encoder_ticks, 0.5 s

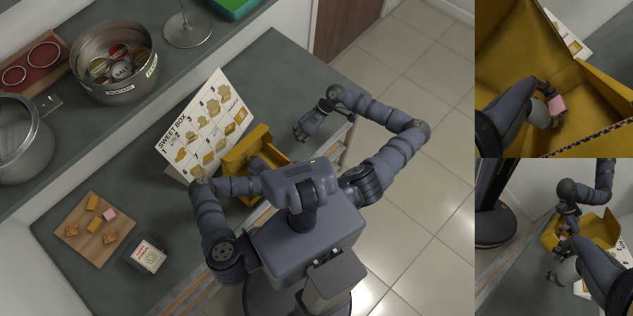R joints 37 70 -46 102 116 -72 -97, 432 -289 922, 19 16 -97, -34 94 9, 27, tips 15 26 124, 21 68 125, 4 68 125, -13 68 121, -27 70 109. L joints 66 -3 -115 98 11 -112 125, 451 -59 849, 42 12 -90, -87 -24 -44, 36, tips 16 -20 124, 24 -72 126, 6 -71 125, -10 -42 57, -22 -42 52. Torso joints 724. Base. Camera -224 241 2392, 43 -15 -89, -48 -87 -9
2468,2845,1523,3205,3363,1225,947,27,15,26,124,21,68,125,4,68,125,-13,68,121,-27,70,109,2794,2009,740,3164,2173,775,3466,36,16,-20,124,24,-72,126,6,-71,125,-10,-42,57,-22,-42,52,724,0,0,2048

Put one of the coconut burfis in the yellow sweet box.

2469,2843,1523,3204,3363,1224,947,27,15,25,124,21,68,125,4,68,125,-13,68,121,-27,70,109,2793,2009,738,3160,2172,777,3466,48,16,-14,124,24,-78,126,6,-78,126,-11,-42,58,-21,-41,53,724,0,0,2048
